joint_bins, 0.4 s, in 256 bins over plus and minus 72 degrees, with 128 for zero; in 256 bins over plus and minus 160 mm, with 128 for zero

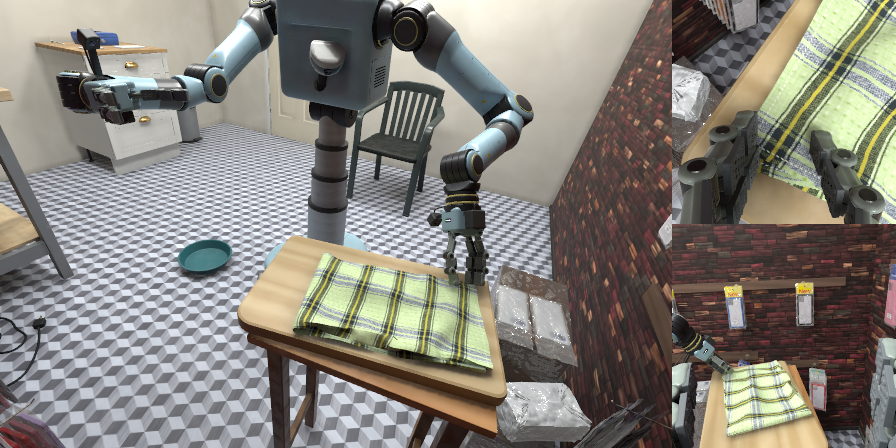R joints 59 -3 44 93 -87 99, 654 20 1041, 0 100 9, 100 0 -1, 104. L joints -12 58 106 24 -60 69, 440 563 753, 49 34 -80, 68 -73 11, 37. Torso joints 376. Camera 996 544 1174, -75 -38 -54, -49 87 7

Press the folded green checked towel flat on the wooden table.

128 128 128 128 128 128 255 124 137 132 132 129 135 92 128
